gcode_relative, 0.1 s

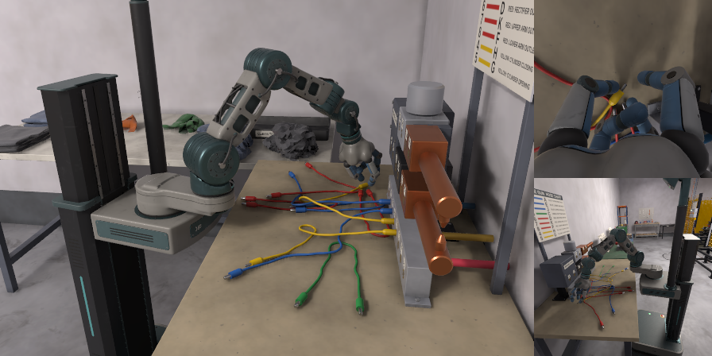R 545 409 35, 25 33 -91, 80 -60 0, 25, tips 0 -22 158, 45 0 157, 0 22 157, 23 0 98. Base. Camera 758 -962 601, -35 86 -38, 93 36 -2

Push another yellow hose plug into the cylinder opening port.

G91 G1 X-0.5 Y-0.4 Z-5.0 A-0.2 B0.0 C0.2 S24.3
